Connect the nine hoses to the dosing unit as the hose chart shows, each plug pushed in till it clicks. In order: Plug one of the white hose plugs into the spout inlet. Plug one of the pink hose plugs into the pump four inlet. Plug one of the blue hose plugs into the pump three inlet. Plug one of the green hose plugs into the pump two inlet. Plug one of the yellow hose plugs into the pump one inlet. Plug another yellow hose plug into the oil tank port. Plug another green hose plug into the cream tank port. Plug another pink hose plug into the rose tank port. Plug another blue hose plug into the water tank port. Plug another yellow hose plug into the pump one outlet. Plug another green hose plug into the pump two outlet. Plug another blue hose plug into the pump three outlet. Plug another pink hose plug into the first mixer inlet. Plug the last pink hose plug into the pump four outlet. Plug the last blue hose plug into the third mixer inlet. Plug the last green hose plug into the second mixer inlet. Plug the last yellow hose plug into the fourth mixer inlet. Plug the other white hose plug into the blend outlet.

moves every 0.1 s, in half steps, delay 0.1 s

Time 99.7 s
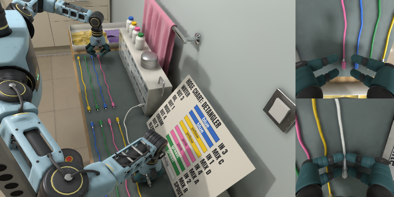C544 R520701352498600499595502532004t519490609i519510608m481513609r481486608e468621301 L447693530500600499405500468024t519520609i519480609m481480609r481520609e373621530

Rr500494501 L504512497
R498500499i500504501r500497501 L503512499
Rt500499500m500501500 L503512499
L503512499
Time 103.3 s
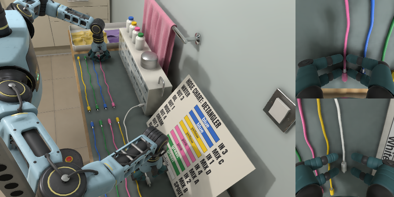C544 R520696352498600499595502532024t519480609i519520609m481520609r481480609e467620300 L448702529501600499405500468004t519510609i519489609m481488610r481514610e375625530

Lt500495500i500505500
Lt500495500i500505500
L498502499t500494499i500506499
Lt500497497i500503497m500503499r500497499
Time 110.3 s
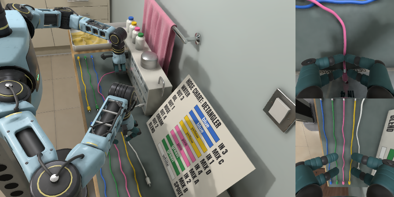C544 R493671372499600499594501534024t519480609i519520609m481520609r481480609e466616299 L481693496505600501474500597000t519506610i519492610m481488609r481513608e407636522

L505498503
L498500499
L498500499
hold
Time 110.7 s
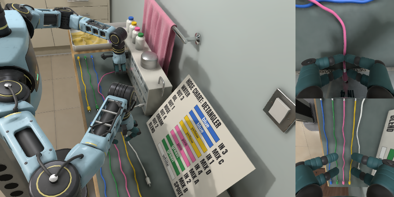C544 R493671372499600499594501534024t519480609i519520609m481520609r481480609e466616299 L481693496505600501474500597000t519506610i519492610m481488608r481512608e407636522

hold
hold
hold
hold
L497498501
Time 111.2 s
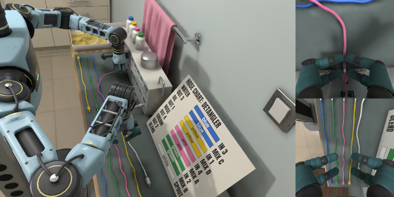C544 R493671372499600499594501534024t519480609i519520609m481520609r481480609e466616299 L481693496505600501474500597000t519506610i519492610m481488608r481512608e407636522

L495496502
L494496504
L496496505
L498496504
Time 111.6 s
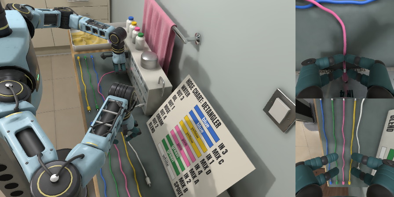C544 R493671372499600499594501534024t519480609i519520609m481520609r481480609e466616299 L481693497505600501474500597000t519506610i519492610m481488608r481512608e407636522

hold
L500498500
hold
L502500501
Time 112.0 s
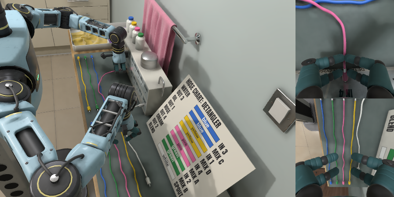C544 R493671372499600499594501534024t519480609i519520609m481520609r481480609e466616299 L481693497505600501474500597000t519506610i519492610m481488608r481512608e407635522

hold
L502500501
L502498501
L502498501
L502498501
L502498501
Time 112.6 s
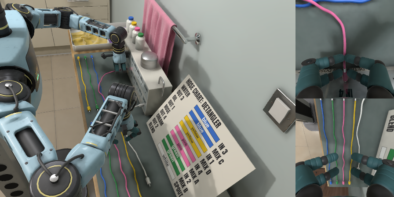C544 R493671372499600499594501534024t519480609i519520609m481520609r481480609e466616299 L481693497505600501474500597000t519506610i519492610m481488608r481512608e407635522

L504498502
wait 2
L504498502
hold
L504498502
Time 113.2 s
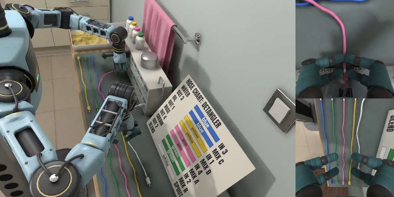C544 R493671372499600499594501534024t519480609i519520609m481520609r481480609e466616299 L482693497505600501474500597000t519506610i519492610m481488608r481512608e407636522

hold
L505498503
hold
L498500499
L497500501
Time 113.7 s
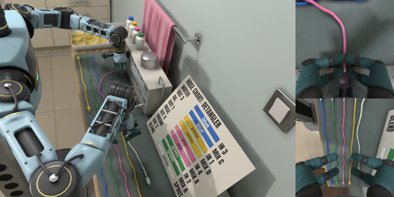C544 R493671372499600499594501534024t519480609i519520609m481520609r481480609e466616299 L482693498505600501475500597000t519506610i519492610m481488608r481512608e408636522

hold
hold
hold
hold
Li500509494m500506496r500494496
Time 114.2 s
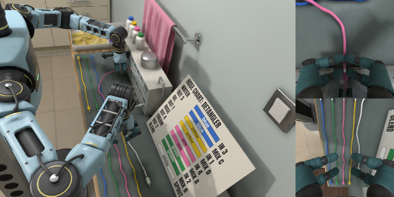C544 R493671372499600499594501534024t519480609i519520609m481520609r481480609e466616299 L482693498505600501474500597000t519506610i519492610m481488608r481512608e407636522

L500498500
hold
L502498501
hold
L504498502
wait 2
L505498503
hold
L507500503
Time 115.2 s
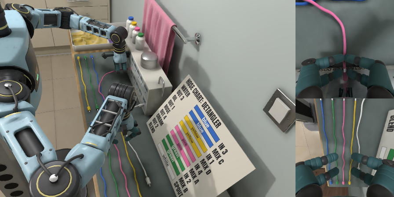C544 R493671372499600499594501534024t519480609i519520609m481520609r481480609e466616299 L482693498505600501475500597000t519506610i519492610m481488608r481512608e408636522

hold
L506498505
L507498503
L507498503
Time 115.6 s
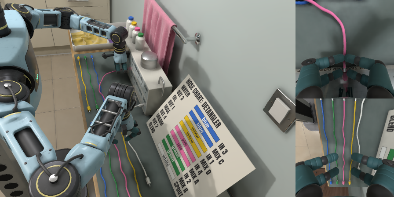C544 R493671372499600499594501534024t519480609i519520609m481520609r481480609e466616299 L483693498505600501475500597000t519506610i519492610m481488608r481512608e408636522

hold
L507500503
hold
L505498503
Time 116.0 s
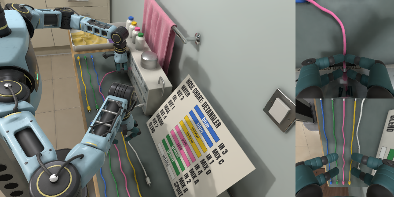C544 R493671372499600499594501534024t519480609i519520609m481520609r481480609e466616299 L483693498505600501475500597000t519506610i519492610m481488608r481512608e409636521

L505498503
L507498503
hold
hold
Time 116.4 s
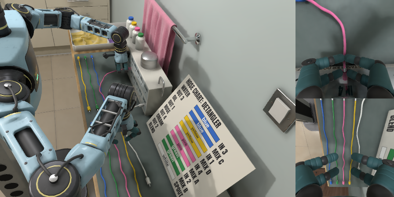C544 R493671372499600499594501534024t519480609i519520609m481520609r481480609e466616299 L484693498505600501475500597000t519506610i519492610m481488608r481512608e409636521

hold
L504500502t500494495
L499500502
L496500500
L494500499
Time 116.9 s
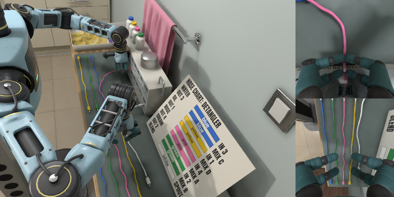C544 R493671372499600499594501534024t519480609i519520609m481520609r481480609e466616299 L484693498505600501475500597000t519506610i519492610m481489608r481512608e409636521

hold
hold
hold
L496500498
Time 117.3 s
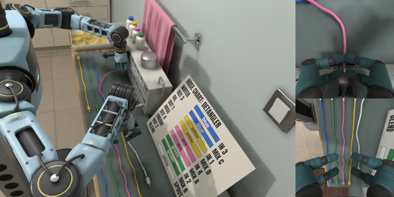C544 R493671372499600499594501534024t519480609i519520609m481520609r481480609e466616299 L483693498505600501474500597000t519506610i519492610m481489608r481512608e408636522

hold
hold
L494500499
hold
hold
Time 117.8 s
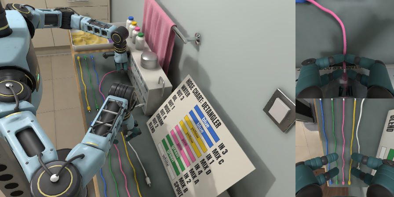C544 R493671372499600499594501534024t519480609i519520609m481520609r481480609e466616299 L483693498505600501474500597000t519506610i519492610m481489608r481512608e408636522

hold
Lm500506496
Lt500495496i500508495m500505497r500496498
Lt500496497i500506496m500503498r500498499
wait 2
Lt500497498i500504497m500502499
Lt500504498i500498498m500498500r500502500
L497500501t500509499i500491499m500494501r500506501
Lt500513499i500489499m500492501r500507501
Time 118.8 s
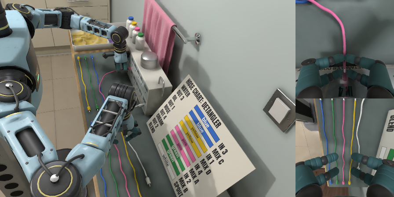C544 R493671372499600499594501534024t519480609i519520609m481520609r481480609e466616299 L483693498505600501474500597000t519507610i519492610m481488608r481512608e408636522

Li500490500m500493501r500507501
Lm500496500r500504501
hold
L498498499i500499500
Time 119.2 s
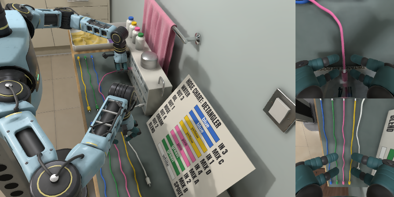C544 R493671372499600499594501534024t519480609i519520609m481520609r481480609e466616299 L483693498505600501474500597022t519519609i519481609m481480609r481520609e408636522

hold
hold
L498488499
L496478498
L496470500
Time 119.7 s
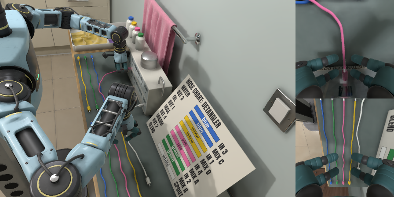C544 R493671372499600499594501534024t519480609i519520609m481520609r481480609e466616299 L483692498505600501474500597024t519520609i519480609m481480609r481520609e408635522

L494472499
L492476498
L492482498
L487488498500498500500
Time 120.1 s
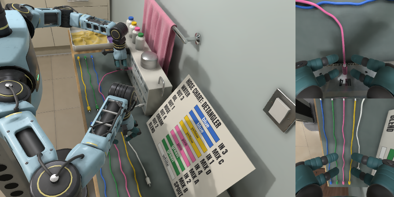C544 R493671372499600499594501534024t519480609i519520609m481520609r481480609e466616299 L482687498505600501474500597024t519520609i519480609m481480609r481520609e408634523

L486490498500494500500
L480492499500490500500
L475490501499486502500
L469492505499480502500
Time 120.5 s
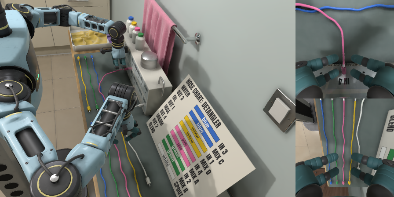C544 R493671372499600499594501534024t519480609i519520609m481520609r481480609e466616299 L480686498505600501471500596024t519520609i519480609m481480609r481520609e406633523

L463492507498474504500
L459494511498470504500
L456494514499466502500
L455496516499464502500
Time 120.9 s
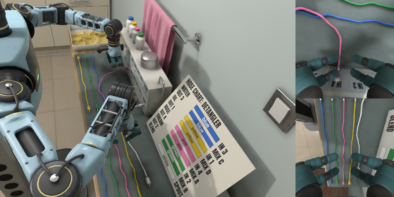C544 R493671372499600499594501534024t519480609i519520609m481520609r481480609e466616299 L473684499503600501456500590024t519520609i519480609m481480609r481520609e402633525

L456498517499464502500
L460500519498464504500
L464500520496464503500
L465502523496460503500
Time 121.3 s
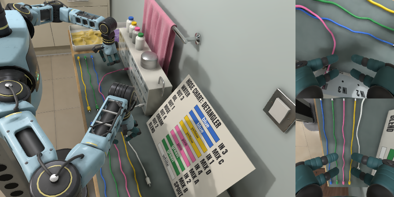C544 R493671372499600499594501534024t519480609i519520609m481520609r481480609e466616299 L466684502502600501438500579024t519520609i519480609m481480609r481520609e395631528

L464502525499458502500
L463502527499456502500
L461502530499456502500
L463504531497456501500
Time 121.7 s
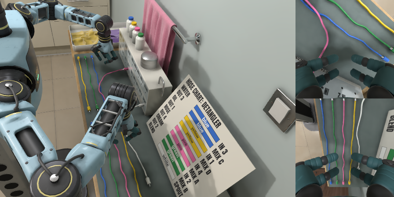C544 R493671372499600499594501534024t519480609i519520609m481520609r481480609e466616299 L460685506501600501420501561024t519520609i519480609m481480609r481520609e388629529

L464506534497454501500
L467506533497454501500
L465506532499456502500
L466506530499458502500
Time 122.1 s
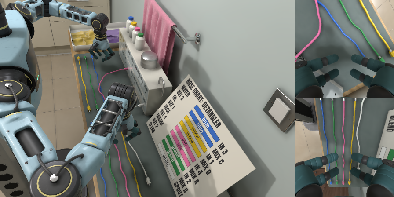C544 R493671372499600499594501534024t519480609i519520609m481520609r481480609e466616299 L454686512501600499407501537024t519520609i519480609m481480609r481520609e381626530

L468506529499458502500
L470506530500460500500
L471506528500462500500
L472506526500466500500
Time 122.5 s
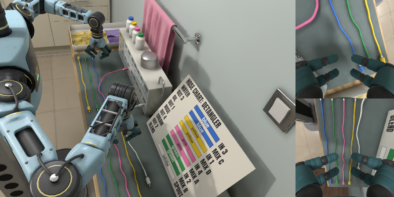C544 R493671372499600499594501534024t519480609i519520609m481520609r481480609e466616299 L449687517500600499401501513024t519520609i519480609m481480609r481520609e375622530

L474504523500468500500
L474504521500472500500
L475504519500474500500
L477506516500476500500
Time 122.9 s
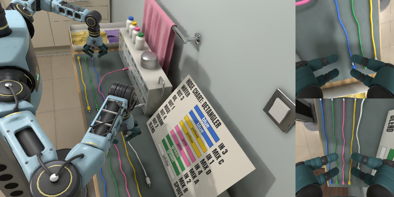C544 R493671372499600499594501534024t519480609i519520609m481520609r481480609e466616299 L445688521501600499400501494024t519520609i519480609m481480609r481520609e370619530

L480506515500478500500
L482508514500482500500
L485508513500484500500
L486508511500484500500
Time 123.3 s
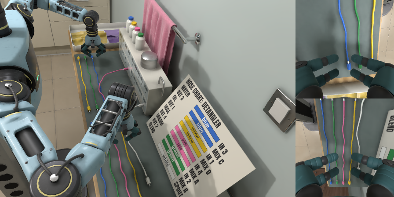C544 R493671372499600499594501534024t519480609i519520609m481520609r481480609e466616299 L441689524501600499402500482024t519520609i519480609m481480609r481520609e367616530

L487508509500486500500
L487508509500488500500
L489508508500488500500
L490506506500490500500
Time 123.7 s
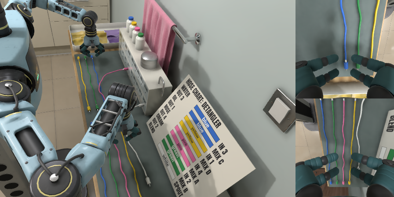C544 R493671372499600499594501534024t519480609i519520609m481520609r481480609e466616299 L439691526501600499403500474024t519520609i519480609m481480609r481520609e366615530

L491504505500490500500
L492502503
hold
hold
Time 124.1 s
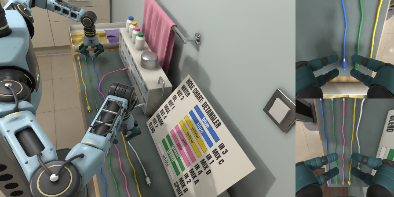C544 R493671372499600499594501534024t519480609i519520609m481520609r481480609e466616299 L438692527501600498405500469024t519520609i519480609m481480609r481520609e365614529

hold
L500500500
L501504498
L501508498500498500500
L499512497
L498514499
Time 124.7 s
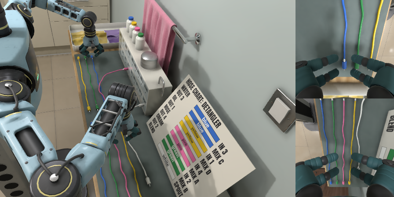C544 R493671372499600499594501534024t519480609i519520609m481520609r481480609e466616299 L438693527501600498405500468024t519520609i519480609m481480609r481520609e365615529

L498514499
L499514497502498501500
L501514498
L501514498
